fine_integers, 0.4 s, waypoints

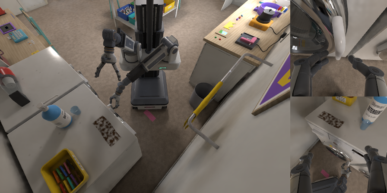R 496 -282 1002, 62 -16 -77, -18 -98 6, 126, tips 0 -75 146, 12 74 147, -12 74 147. L 421 -388 458, 45 -45 -77, -71 -70 0, 49, tips 0 33 145, 12 -33 146, -12 -33 146. Camera 1032 -40 1644, -51 -1 -86, 1 100 -2
49563,-28244,100232,28415,-2211,10096,12610,0,-7488,14559,1152,7364,14673,-1152,7363,14674,42149,-38801,45754,25190,-10528,9193,4851,0,3279,14508,1151,-3282,14629,-1151,-3282,14629

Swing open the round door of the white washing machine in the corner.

49560,-28241,100211,28390,-1967,10111,12610,0,-7487,14559,1151,7360,14675,-1152,7360,14675,44304,-40838,42359,25224,-10509,9138,4036,0,3155,14511,1151,-3044,14640,-1151,-3044,14640
